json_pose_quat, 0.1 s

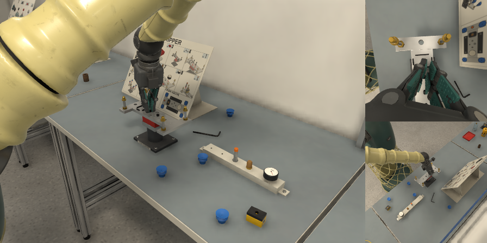R 688 -82 127, 13 17 -98, 80 -60 0, 8. Camera -61 -647 576, 76 44 -48, 50 -87 -1
{"arm": {"position": [0.688, -0.082, 0.127], "rotation": [0.047, -0.888, -0.447, -0.096], "gripper": 0.008}}

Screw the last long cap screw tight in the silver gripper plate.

{"arm": {"position": [0.692, -0.086, 0.126], "rotation": [0.029, -0.957, -0.273, -0.098], "gripper": 0.000}}
